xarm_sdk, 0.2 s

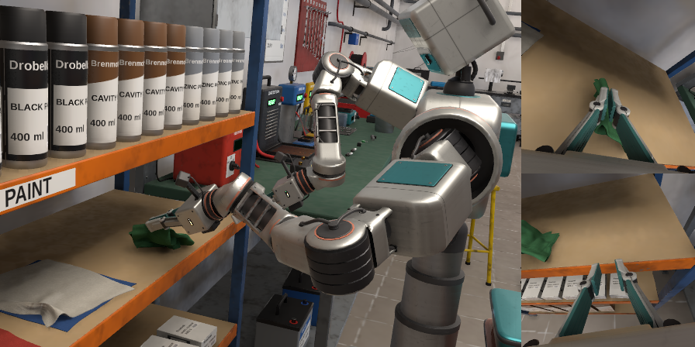R 534 66 967, 81 12 -57, 14 -99 0, 27. L 656 310 991, 86 -24 -45, -9 -94 34, 3. Camera 71 1442 1424, 28 -93 -23, -95 -31 9
right.set_servo_cartesian([533.9, 66.3, 967.2, -179.8, -55.1, 8.0])
right.set_gripper_position(161)
left.set_servo_cartesian([656.1, 310.3, 991.2, 142.6, -55.7, 26.9])
left.set_gripper_position(17)

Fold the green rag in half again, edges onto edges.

right.set_servo_cartesian([534.0, 66.2, 967.1, -179.8, -55.1, 7.9])
left.set_servo_cartesian([666.0, 342.1, 961.7, 136.3, -46.8, 27.6])
left.set_gripper_position(0)
